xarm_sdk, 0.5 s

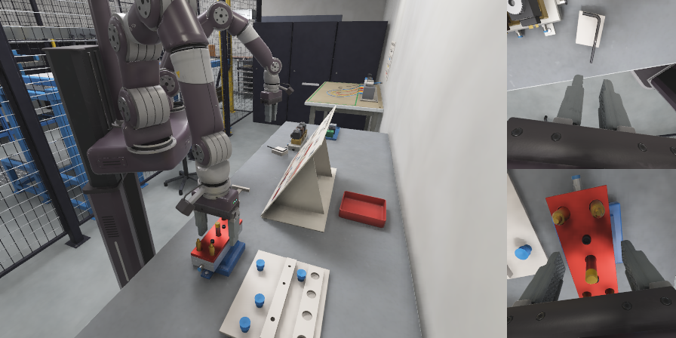R 231 -408 926, 0 0 -100, -86 51 0, 74. L 486 232 1012, 0 0 -100, -78 -63 0, 24. Base. Camera 247 -892 1353, 13 88 -47, 99 -14 0
right.set_servo_cartesian([230.7, -407.7, 925.7, 179.7, 0.0, -120.4])
right.set_gripper_position(669)
left.set_servo_cartesian([485.7, 232.5, 1011.6, -179.8, 0.0, -51.1])
left.set_gripper_position(213)
base.move(0.0, 0.0, 0.0)

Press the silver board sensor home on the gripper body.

right.set_servo_cartesian([231.2, -408.2, 917.1, 179.8, -0.1, -120.4])
left.set_servo_cartesian([485.6, 232.5, 1011.6, -179.8, 0.1, -51.1])
base.move(0.0, 0.1, 0.0)
